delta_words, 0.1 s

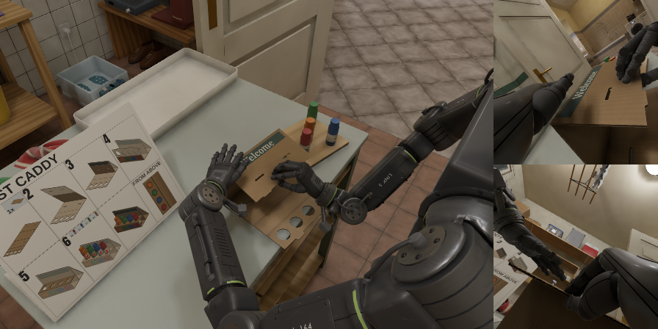R 81 726 655, -90 28 33, -23 -96 19, 2, tips 12 30 104, 17 42 105, 3 47 105, -11 48 103, -25 45 93. L -24 729 640, 21 88 43, -14 46 -88, 21, tips 46 -87 62, 23 -112 90, 4 -129 85, -17 -127 75, -34 -103 72. Base. Camera 838, 1 72 69, 100 -1 0

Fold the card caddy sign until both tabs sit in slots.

R down 7 away 1 tipnear 3 tipright 2 close 2t509536479i500484493m501485492r502487495l500494498 L right 10 down 9 away 14 tipaway 0 open 1i500499499m500499499r500500499l501500499 B500500500
